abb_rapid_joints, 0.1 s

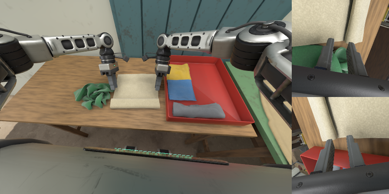R joints 87 5 -114 55 128 -88 -49, 430 -26 863, -53 8 -84, 85 5 -53, 23. L joints 80 37 -99 75 111 -95 -52, 412 202 864, -53 -11 -84, -85 1 53, 24. Torso joints 411. Base. Head 5 58. Camera 109 6 1270, 53 5 -85, 9 -100 0
T_ROB_R: MoveAbsJ [86.9,5.3,-113.6,55.4,128.1,-88.0,-48.7], vmax, fine, tool0;
T_ROB_R: g_MoveTo 23.5;
T_ROB_L: MoveAbsJ [80.3,36.9,-98.6,75.0,111.2,-95.4,-51.6], vmax, fine, tool0;
T_ROB_L: g_MoveTo 23.9;
Set_torso [411.0];
Set_base [0.0,0.0,0.0];
Set_head [5.1,57.9];

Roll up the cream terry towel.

T_ROB_R: MoveAbsJ [91.2,10.2,-113.9,68.7,123.7,-79.4,-41.9], vmax, fine, tool0;
T_ROB_L: MoveAbsJ [82.2,42.0,-98.2,85.7,106.7,-89.8,-46.2], vmax, fine, tool0;
Set_base [-0.1,0.0,0.0];
